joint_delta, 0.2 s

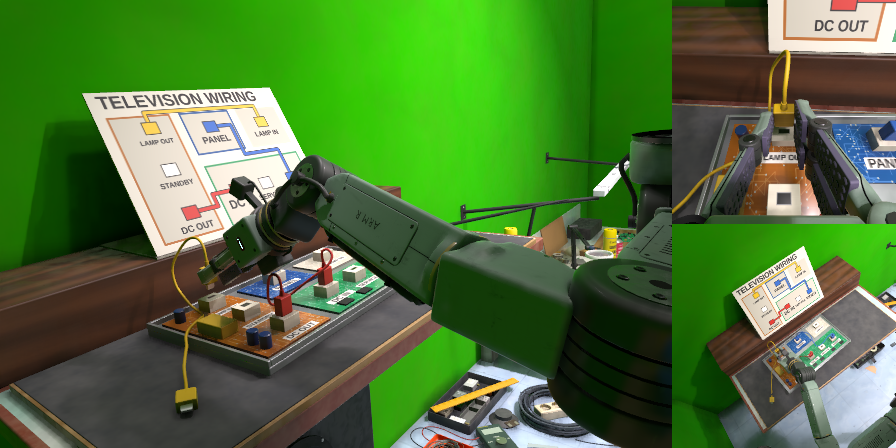R joints -92 89 78 118 116 48 -35, 790 233 91, 86 -1 -50, -1 -100 -1, 21. Torso joints 575. Base. Camera 222 701 308, 58 -78 -22, -81 -58 -8

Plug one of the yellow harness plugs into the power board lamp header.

R495487507503511488505479
